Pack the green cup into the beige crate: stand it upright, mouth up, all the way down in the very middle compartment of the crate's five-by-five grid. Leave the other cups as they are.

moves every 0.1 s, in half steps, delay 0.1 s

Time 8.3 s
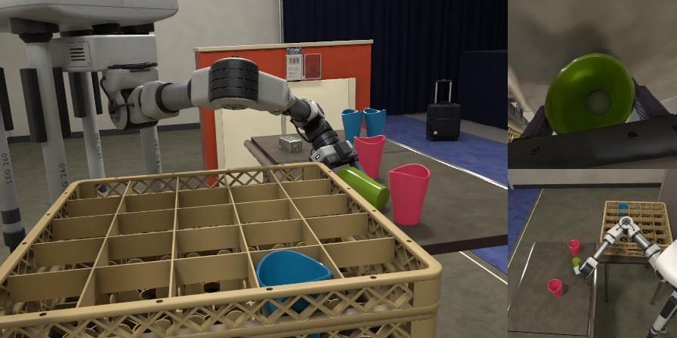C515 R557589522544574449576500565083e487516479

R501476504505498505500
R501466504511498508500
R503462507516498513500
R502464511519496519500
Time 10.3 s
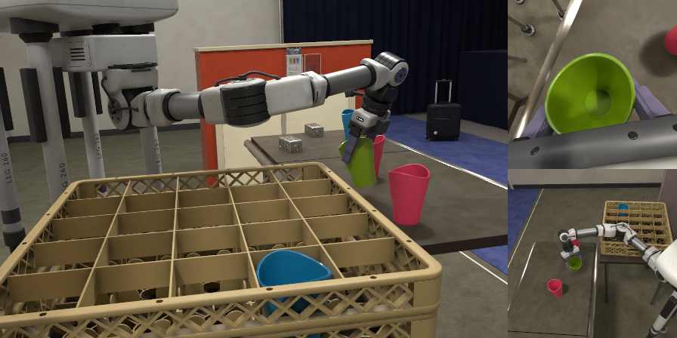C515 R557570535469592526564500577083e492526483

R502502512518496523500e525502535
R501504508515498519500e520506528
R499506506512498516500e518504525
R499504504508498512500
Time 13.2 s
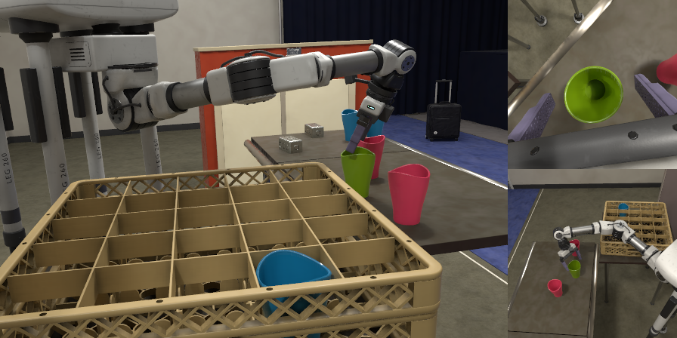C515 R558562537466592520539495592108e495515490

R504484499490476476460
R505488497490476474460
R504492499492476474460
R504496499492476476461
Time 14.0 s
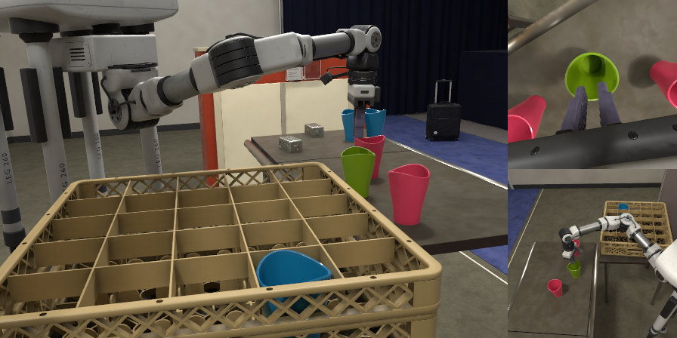C515 R560557536497600501504499600016e488506483

R500500500
R500500500500500500500
R500500500
R500502500
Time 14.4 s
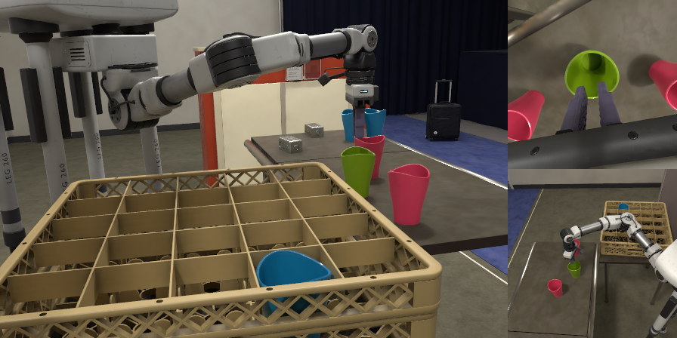C515 R560557536500600500501500600016e487506483

R498514500
R498528500
R500548500
R500564502
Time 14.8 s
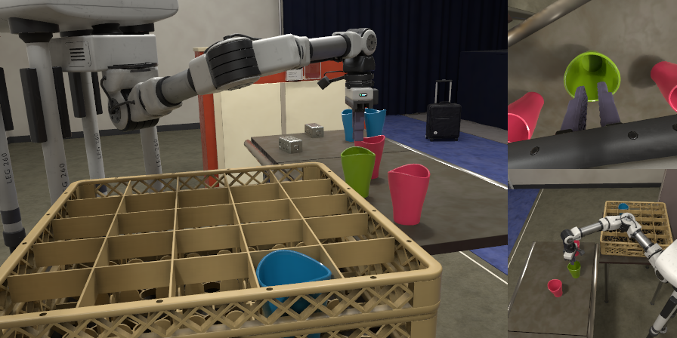C515 R560560536500600500502500600016e487507482

R500572500
R500570500
R500556500
R500536500500500500540
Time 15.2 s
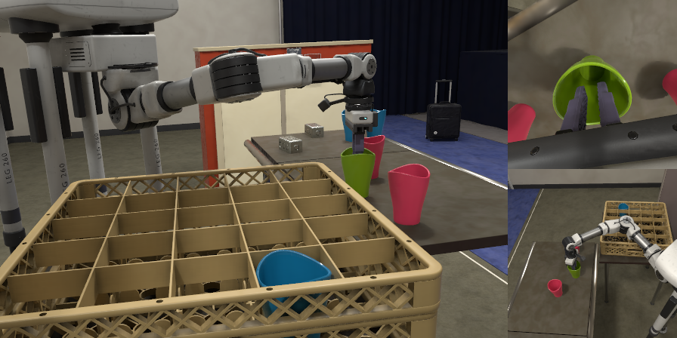C515 R560575536500600500502500600016e488514481

R500518500500500500540
R500508500500500500540
R500504500500500500540
R500502500500500500540
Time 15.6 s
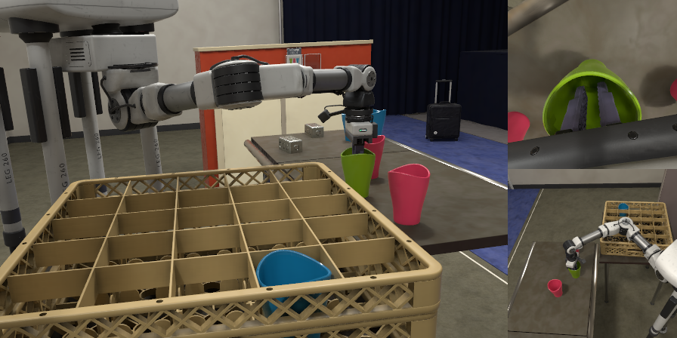C515 R560580536500600500502500600021e489517480

R500500500500500500528
hold
hold
hold
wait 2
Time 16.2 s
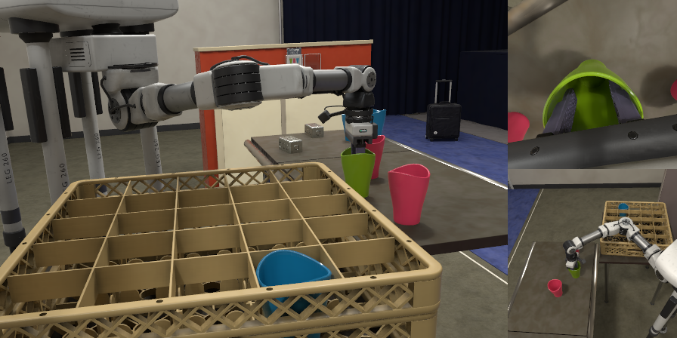C515 R560580536500600500502500600045e489517480

R500482500
R500462500
R500434500
R500412500
R496398497
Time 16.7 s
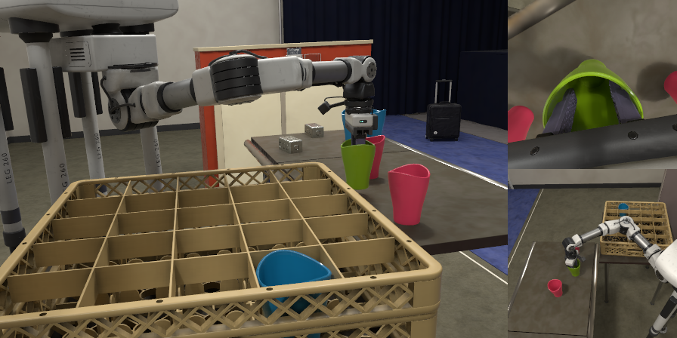C515 R560572536500600500502500600045e488513481

R495394493
R490398484
R486410477e478452500
R482436475
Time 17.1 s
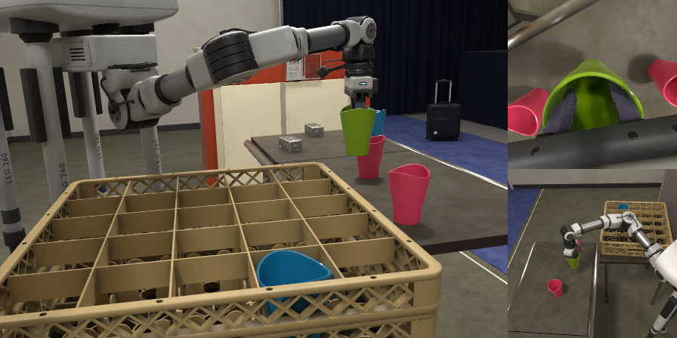C515 R559550534500600500502500600045e485503482

R484462477
R492484488
R499496496
hold
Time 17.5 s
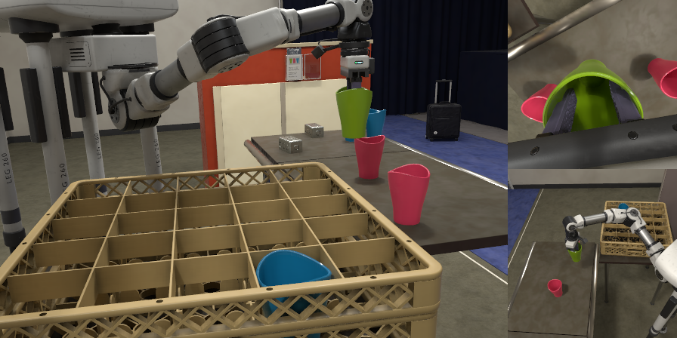C515 R556540530500600500502500600045e481498481

R500500500
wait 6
R490498486
R481494470500502500500
R466490450500504500500
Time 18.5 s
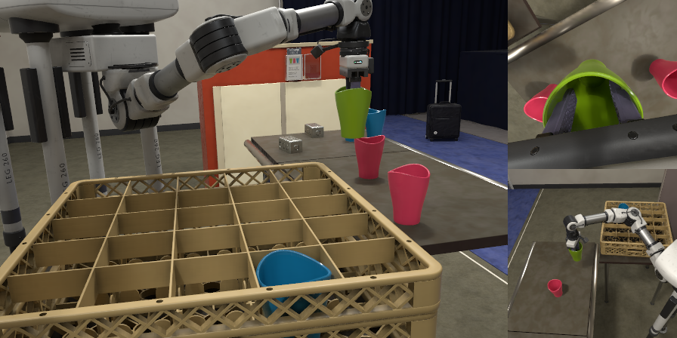C515 R554540528500600500502500600045e480498480

R455488432500508500500
R446486420500514500500
R443486416500518500500
R441488413500522500500
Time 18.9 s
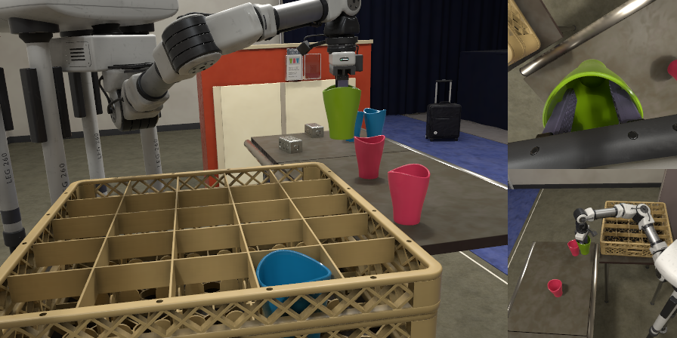C515 R544537513500600500510500600045e469497471

R439490413500526500500
R439492413500530500500e416492466
R441492413500534502500e417492472
R445492416500534502500e422492479
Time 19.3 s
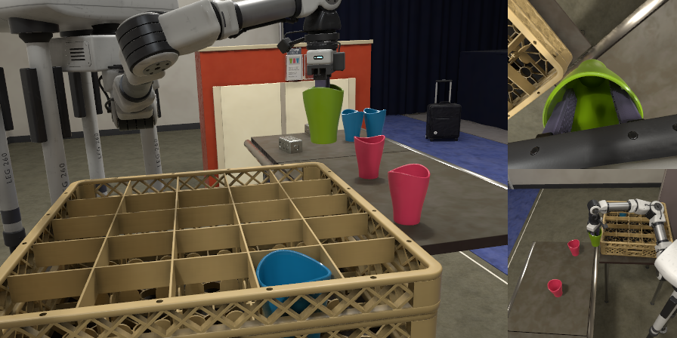C515 R531535494501600500530500595045e450496462

R445494418502534500500
R446496420500534500500
R446496422500534500500
R448496422500534500500
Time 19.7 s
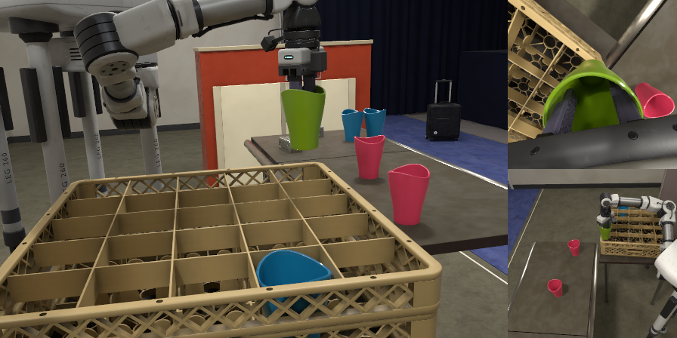C515 R519534476501600500554499584045e434496457

R446496420500534500500
R445498418500534502500
R443500416500534502500
R443500414500534500500e443500503
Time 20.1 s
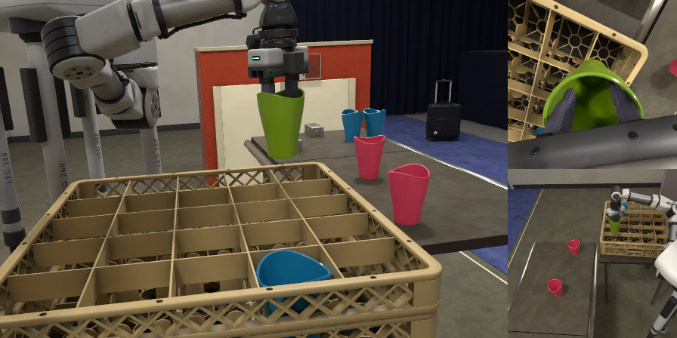C515 R506533458501600500574499568045e420496456

R442500411500532500500e446500505
R441502413500528500500e453504504
R441506413500522500500e457508503
R439508413500518500500
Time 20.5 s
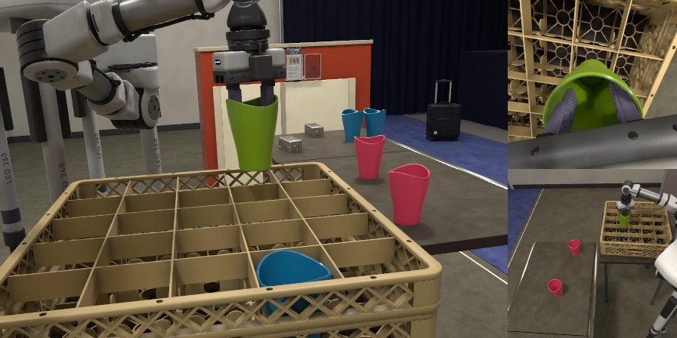C515 R494534439501600501587499549045e408497457

R441510413500514500500
R445512418498510500500
R449514427
R462514445
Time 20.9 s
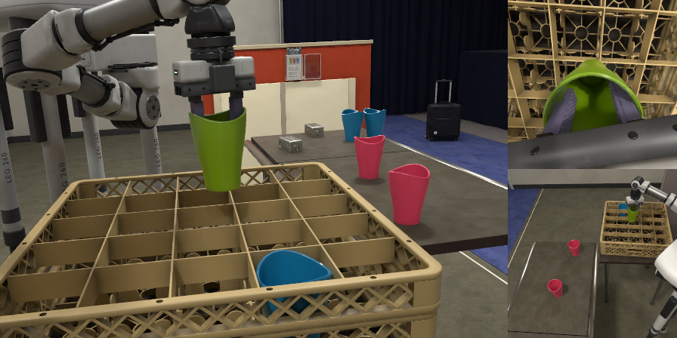C515 R481536421502600500591498541045e401500457

R475512465500500502500
R488508484
R497502495
hold
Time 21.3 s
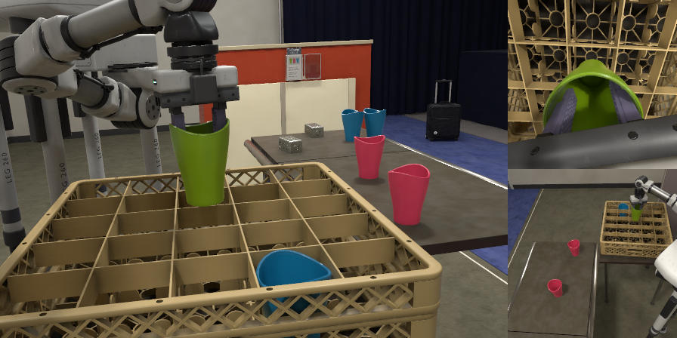C515 R476538414501600500591499541045e399503457

hold
R500500500
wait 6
R500516500
R498534498
R498558498
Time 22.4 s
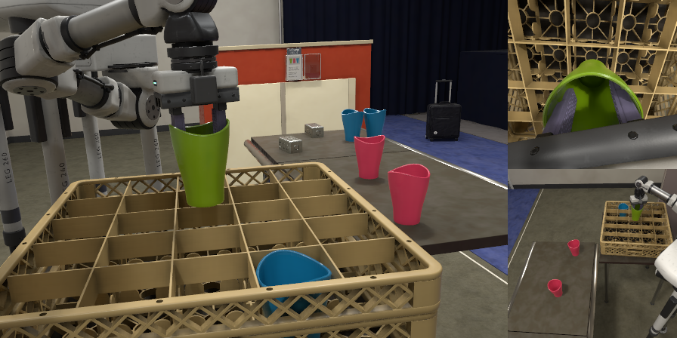C515 R476540414501600500591499541045e399503456

R498576498
R498586500
R500584502
R500578502
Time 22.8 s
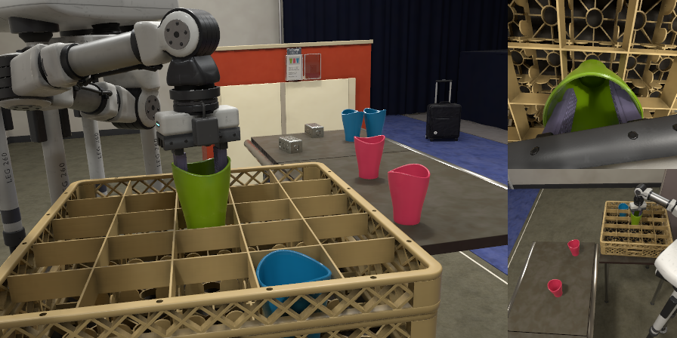C515 R476555414501600500591499541045e396511455

R500568500
R500552498
R500536500
R500526500
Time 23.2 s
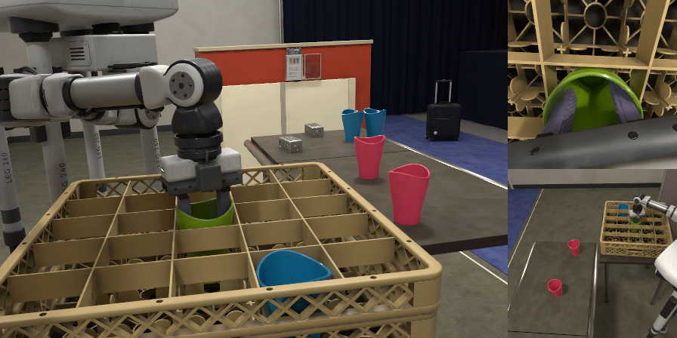C515 R476570414501600500591499541045e394518454

R500522500
R500512500
hold
hold
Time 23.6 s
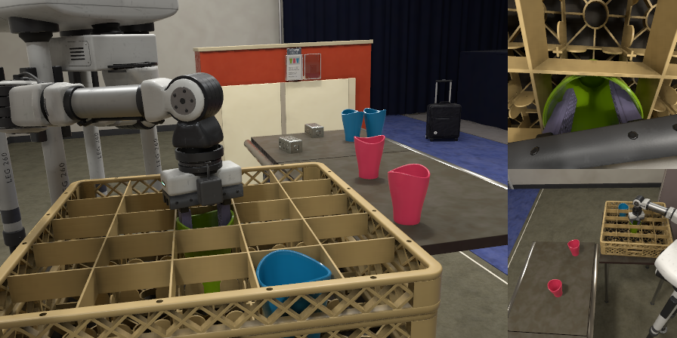C515 R476574414501600500591499541045e394520454

hold
hold
R500506500500500500490
R500506500500500500490
R500506500500500500490
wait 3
R500500500500500500492
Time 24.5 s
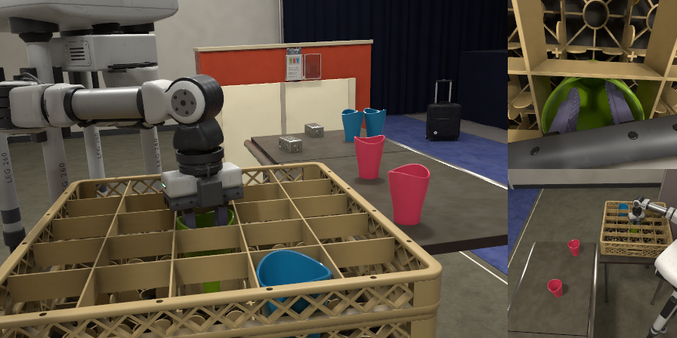C515 R476575414501600500591499541035e394520454

hold
hold
hold
hold
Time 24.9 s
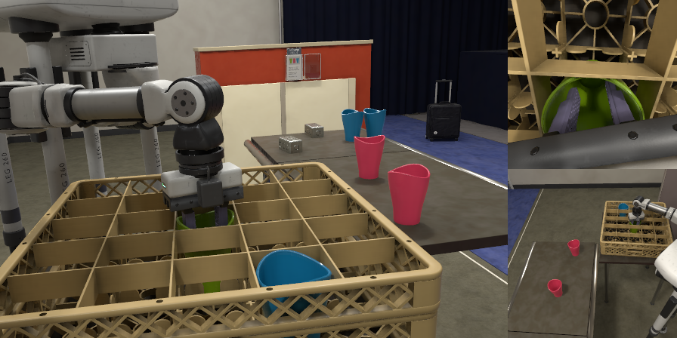C515 R476575414501600500591499541032e394520454

hold
R500492500
R500476500
R500454500
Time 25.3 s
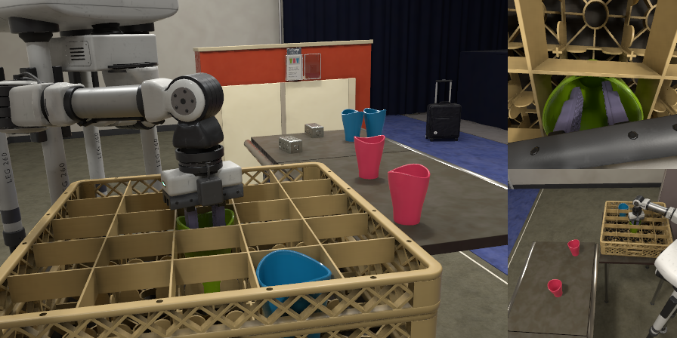C515 R476573414501600500591499541027e394520454

R500430500
R500412502500500500540
R499402504500500500540
R496402510500500500540
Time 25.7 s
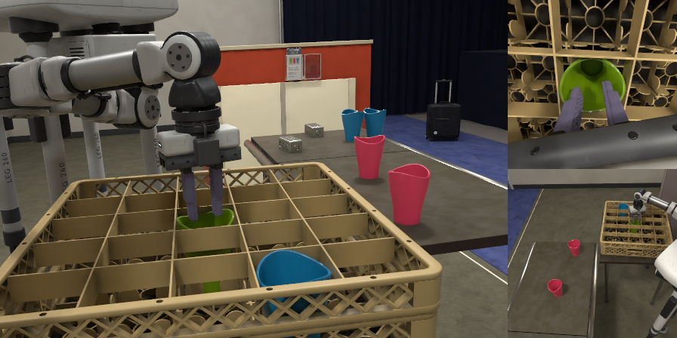C515 R476557414501600500591499541028e395513455

R493408517500500500540
R490426523500500500530
R490452525
R493476517
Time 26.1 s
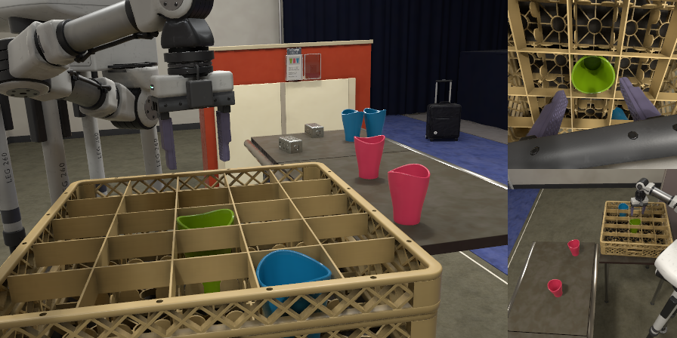C515 R474539418501600500591499541078e395504457

R497492508
hold
hold
hold
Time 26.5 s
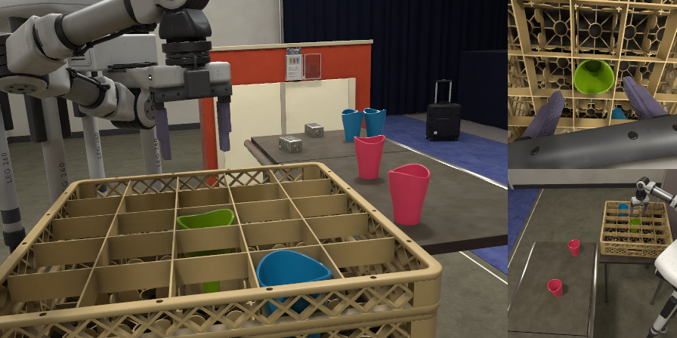C515 R474537420501600500591499541080e394502458

hold
hold
hold
hold
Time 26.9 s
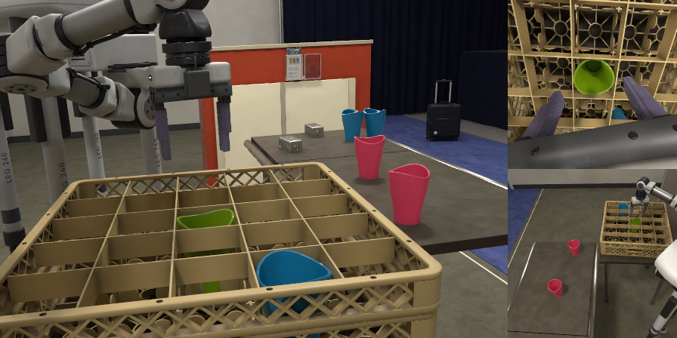C515 R474537420501600500591499541080e394502458

hold
hold
hold
hold
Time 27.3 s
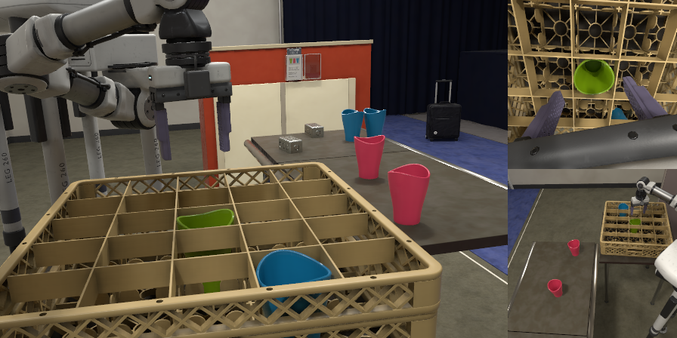C515 R474537420501600500591499541080e394502458

done
